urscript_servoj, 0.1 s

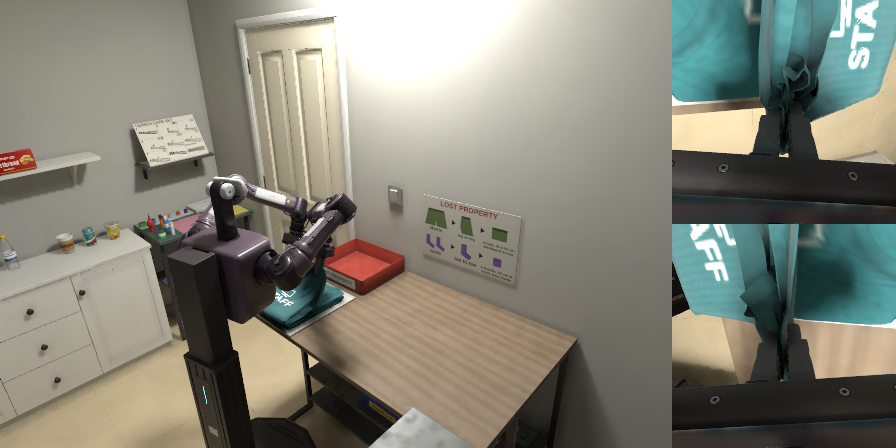R joints 122 16 -126 92 -64 50 84, 447 -68 185, -34 8 -94, 92 -19 -34, 6. L joints 124 6 -139 81 -68 57 -131, 486 114 185, -34 7 -94, -91 20 35, 6. Torso joints 708. Base. Camera -857 -1114 1100, 75 54 -39, 56 -83 -7
servoj([2.1251, 0.2709, -2.2017, 1.6000, -1.1216, 0.8645, 1.4732]) # right
rq_move(241) # right
servoj([2.1639, 0.0995, -2.4193, 1.4079, -1.1795, 0.9938, -2.2861]) # left
rq_move(240) # left
set_torso([0.708])
set_base([0.000, 0.000, 0.0000])

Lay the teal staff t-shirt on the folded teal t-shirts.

servoj([2.0927, 0.2479, -2.2292, 1.5452, -1.1099, 0.8600, 1.4407]) # right
rq_move(242) # right
servoj([2.1191, 0.0601, -2.4496, 1.3343, -1.1626, 1.0041, -2.3044]) # left
rq_move(244) # left
set_base([0.000, 0.000, 0.0003])
